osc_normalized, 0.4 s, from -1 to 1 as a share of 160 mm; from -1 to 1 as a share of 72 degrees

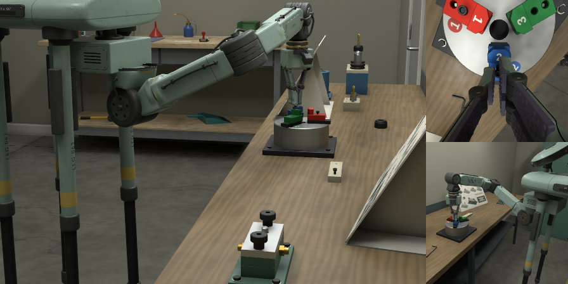R 565 351 139, 0 0 -100, -71 -70 0, 4. Base. Camera 1251 -1548 492, -44 87 -23, 89 45 -1

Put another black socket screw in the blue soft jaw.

[0.000, 0.000, -0.002, 0.000, 0.000, 0.000, 0.73, 0.000, 0.000, 0.000]
